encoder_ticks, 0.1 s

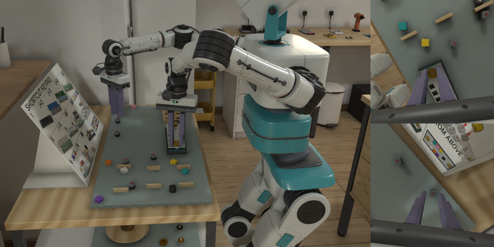R joints 97 24 -101 55 -80 87 -10, 609 -214 56, 0 0 -100, 65 -76 0, 31. L joints 120 16 -118 108 -66 65 153, 387 43 58, 0 0 -100, 96 -28 0, 22. Torso joints 329. Base. Camera 460 1183 653, -8 -90 -42, -100 8 1
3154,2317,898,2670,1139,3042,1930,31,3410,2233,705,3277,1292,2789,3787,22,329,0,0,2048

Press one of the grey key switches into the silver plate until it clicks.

3154,2317,898,2670,1139,3042,1930,31,3407,2235,708,3277,1289,2792,3760,17,329,0,0,2048
